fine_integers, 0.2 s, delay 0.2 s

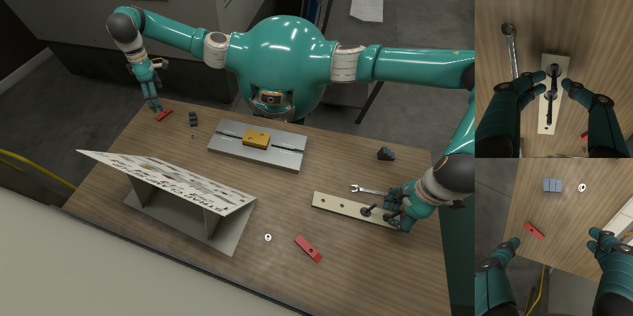R 337 -372 163, 0 0 -100, 88 47 0, 108, tips 0 -63 146, 12 61 147, -12 62 147. L 494 431 55, 0 0 -100, 100 7 0, 23, tips 0 20 145, 12 -20 146, -12 -20 146. Base. Camera 789 146 660, -48 -26 -84, -34 94 -9
33701,-37187,16309,-16187,-26888,23,10756,0,-6314,14562,1152,6150,14666,-1151,6154,14661,49394,43099,5498,-21391,-22994,66,2293,0,2040,14503,1151,-1974,14629,-1152,-1952,14631,0,0,0

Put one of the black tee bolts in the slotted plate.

33702,-37184,16330,-16191,-26886,22,10780,0,-6308,14566,1152,6180,14660,-1151,6184,14656,49372,43088,4774,-21446,-22971,52,2191,0,1905,14508,1151,-1841,14635,-1152,-1769,14636,-2,14,0
